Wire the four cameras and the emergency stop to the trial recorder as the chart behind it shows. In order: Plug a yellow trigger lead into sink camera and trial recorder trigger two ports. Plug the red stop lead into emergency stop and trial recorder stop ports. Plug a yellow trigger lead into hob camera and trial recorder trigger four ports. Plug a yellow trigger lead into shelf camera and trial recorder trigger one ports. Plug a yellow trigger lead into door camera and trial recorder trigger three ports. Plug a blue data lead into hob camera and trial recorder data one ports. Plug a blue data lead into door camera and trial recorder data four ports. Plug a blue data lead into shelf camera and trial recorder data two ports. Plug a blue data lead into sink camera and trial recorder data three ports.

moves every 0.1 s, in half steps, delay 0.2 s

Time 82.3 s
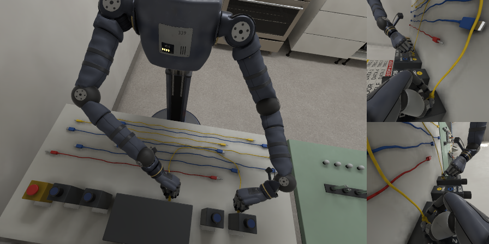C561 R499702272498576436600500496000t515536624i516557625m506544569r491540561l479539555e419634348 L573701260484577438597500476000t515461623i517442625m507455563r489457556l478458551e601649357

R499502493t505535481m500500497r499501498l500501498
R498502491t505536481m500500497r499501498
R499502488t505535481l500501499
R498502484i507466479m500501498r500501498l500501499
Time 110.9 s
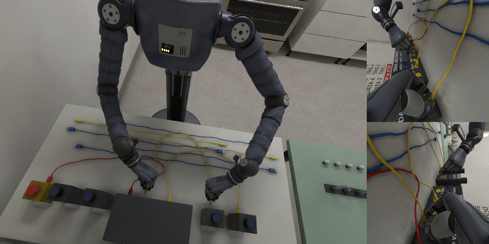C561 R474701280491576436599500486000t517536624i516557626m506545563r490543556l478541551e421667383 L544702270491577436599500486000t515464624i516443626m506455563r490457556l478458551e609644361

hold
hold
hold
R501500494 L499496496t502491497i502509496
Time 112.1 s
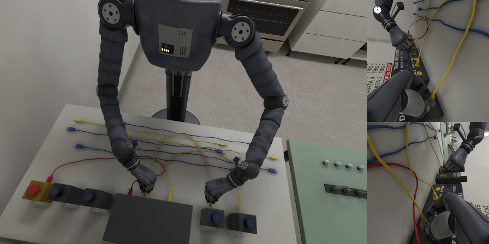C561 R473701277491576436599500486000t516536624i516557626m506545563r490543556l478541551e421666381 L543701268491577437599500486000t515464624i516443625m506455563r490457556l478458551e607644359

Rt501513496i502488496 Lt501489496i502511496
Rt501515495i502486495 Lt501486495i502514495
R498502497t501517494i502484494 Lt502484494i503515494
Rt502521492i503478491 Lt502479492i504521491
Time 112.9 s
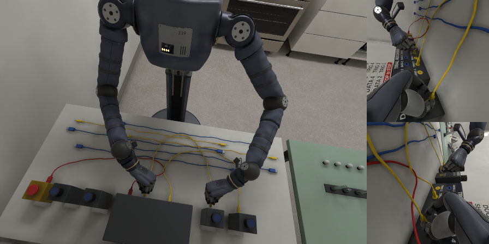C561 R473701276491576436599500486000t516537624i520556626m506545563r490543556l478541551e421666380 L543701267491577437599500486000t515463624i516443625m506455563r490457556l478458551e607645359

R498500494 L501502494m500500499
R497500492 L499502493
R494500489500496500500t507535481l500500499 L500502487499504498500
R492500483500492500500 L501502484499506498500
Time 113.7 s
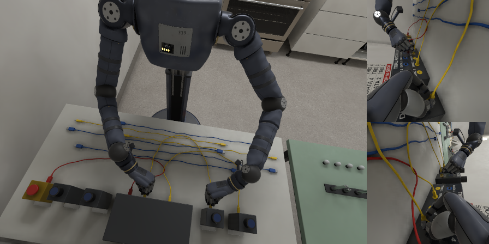C561 R472701275495577436600500492000t516538624i516557626m506545563r490543556l478542550e420664377 L543701265488578438598500481000t516462624i516443625m507455563r490457556l478458551e604645356

R488504471500496500500 L501504472
R488504471 L501504469
R489506476 L501504472t501466482i508536479
Rt501535481 Lt502465481
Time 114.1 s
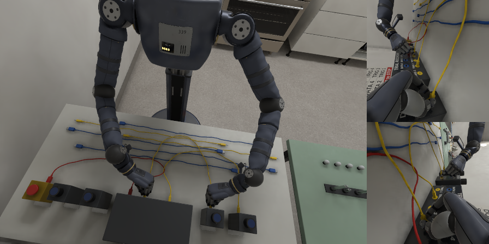C561 R472701273498577436600500497000t519538623i516557626m506545563r490543556l478542550e420662374 L543701264484577439597501476000t518462624i516443625m507455563r490457556l478458551e601646354

hold
hold
R493504485 L501502484
R494504489 L500502490
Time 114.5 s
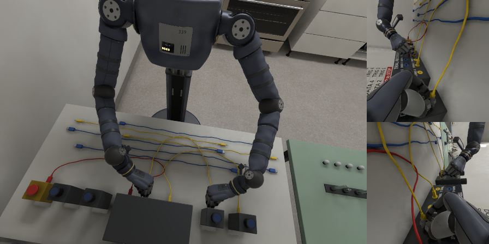C561 R472701273498577436600500497000t519539623i516557626m506545563r490543556l478542550e420662374 L543701263484577439597501476000t519461623i516443625m507455563r490457556l478458551e601646354

R495504491
hold
hold
R495502491t500518492i504479491 L500502490t500481493i504520492
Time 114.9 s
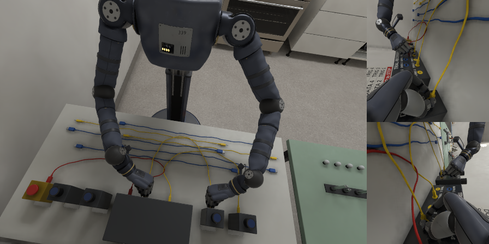C561 R472701273498577436600500496000t518539623i516557626m506545563r490543556l478542550e420662375 L543701263485577438597500476000t519462623i516443625m507455563r490457556l478458551e602645355

R498502491t501500500i500499500 L499502493t501500500i500501500
Rt500499500i500501500 L500504497t500502500i498499500
R498502494t500498500i500503500 L501506502t498503500i493498499
Rt499497500i500503500 Lt499503500i497497499
R500502500t498494500i499505499m500500502r500499502l500499501 Lt499506500i499495499m500500502r500501502l500501501
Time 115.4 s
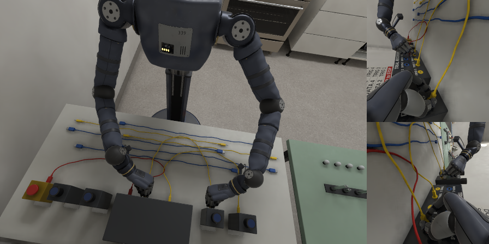C561 R472701273498577436600500496000t519537624i516559627m506545563r490543556l478542550e420662375 L543701263485577438597500477000t520463624i518441626m507455563r490457556l478458551e602645355

Rt497494500m500497504r500498505l501498505 Lt497505500i499495499m500503504r500502506l501502505
R501496504t498497500i500502499m500499507r500499504l501499504 L500496503t497504500i500497500m500500505r500501504l500501503
R500482510t498499501m500500504r500497504l501498504 L503480510m500502506r500503504l501502505
R499464518500502500500i500499500m500500503r500498504l501499504 L510462520t498501501i500501501m500500507r500502504l500501504
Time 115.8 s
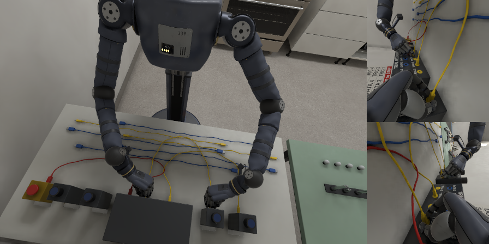C561 R472701273497577436600500496008t517531624i515564626m507543565r490542559l478540553e420662375 L543701263485577438597500477008t518469624i515435625m507457565r490458560l478460554e603645355

R495446536500508500500m500500502 L525446532500494500500i500501500r500501505
R493438553500514500500l500501503 L539440543500486500500m499499504
R488444563500522500500m500500502r500500502l500500502e488522553 L550446552500476500500l501500502
R485458562500530500500m500500502 L556458553500470500500
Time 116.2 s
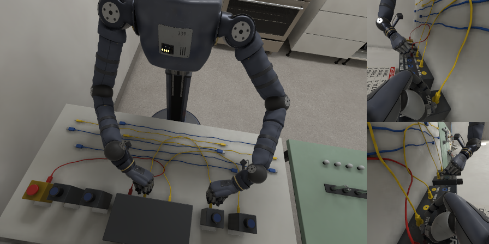C561 R471692278495577436600500492008t515530625i515564626m507543570r490540564l479539558e415664381 L547692268487577437598500480009t515471625i515435626m507457573r490460565l478461558e613639362

R484472558500536500500m500500502 L560470547500466500500m500500501
R482480555500536500500m500500502r500501501 L560480545500464500500
R480486553500536500500m500500502 L559486543500464500500
R481490550500536500500 L559490543501464502500
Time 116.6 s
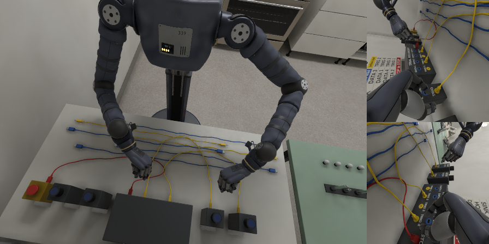C561 R468685290483577438596500473007t515530625i515563626m507543572r490539565l478539559e416668390 L558684278500577436600499500010t515471625i515435625m506457574r490460566l479461560e624630371

R482494552501536502500m499501502 L559496540501464502500
R482498549501536502500 L561498539500464500500
R481502548500536503500 L559500537500464500500
R481504548500534503500 L558504536500464500500e516462533
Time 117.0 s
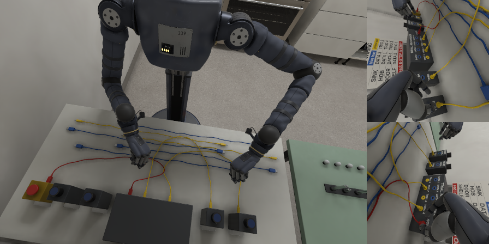C561 R462682304465577446584499445008t515530625i515563626m506543574r490540566l478539559e423675406 L574682289519577439595500530010t515471625i515435625m506457574r490460566l479461560e634616384

R482506545500532500500 L556506533500466500500e511464524
R483508541500532500500e518504537 L552506531500468500500e510474525
R485510539501532502500e502500526 L552508531500468500500e506492534
R482510542501532502500e500500526 L557512531500466497500
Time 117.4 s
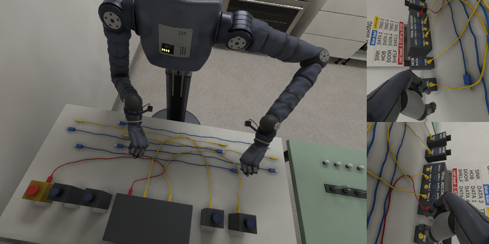C561 R458682313454577455569499428008t515530625i515563626m506544575r490540566l478539559e429677414 L585682296532577445586500551010t515470625i515435625m506457574r490460566l479461560e636610389

R479512544500534500500e501500527 L560514535500464497500
R479514544500536500500e498498524 L563514535500464500500
R480516543501536502500e507500525 L561516533500464500500
R479518542501534502500e511500524 L557518531500464497500
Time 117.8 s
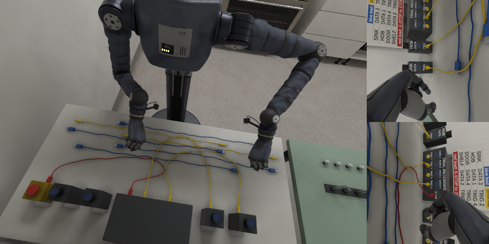C561 R453685322444577468549499413008t515530625i515563626m506544575r490540566l478539559e429677421 L598685303545577455571500570010t515470625i515435625m506457574r490460566l479461560e637612399

R481522540501534502500e506500521 L556522530500464497500
R479524539500536500500e506500518 L558522529500464500500
R479528539500536500500e508500517 L556526527500464500500
R481530538500534500500e501498512 L555530528500464500500
